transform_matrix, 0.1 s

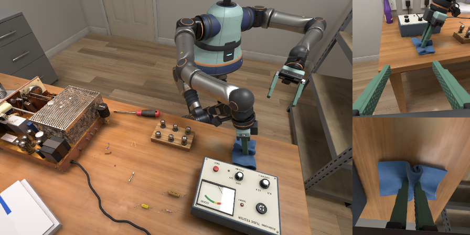R 639 -305 19, 23 22 -95, -72 70 -1, 10. L 559 -90 112, 51 -77 -39, -82 -57 7, 80. Camera 838 -695 574, -60 32 -74, 46 89 1
right matrix: -0.656 -0.718 0.231 0.639 -0.682 0.696 0.224 -0.305 -0.322 -0.010 -0.947 0.019; gripper: 0.010
left matrix: 0.279 -0.816 0.506 0.559 -0.282 -0.573 -0.769 -0.090 0.918 0.072 -0.390 0.112; gripper: 0.080

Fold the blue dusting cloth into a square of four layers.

right matrix: -0.661 -0.718 0.218 0.639 -0.684 0.696 0.220 -0.306 -0.309 -0.004 -0.951 0.013; gripper: 0.005
left matrix: 0.280 -0.816 0.505 0.560 -0.284 -0.573 -0.769 -0.090 0.917 0.072 -0.392 0.111
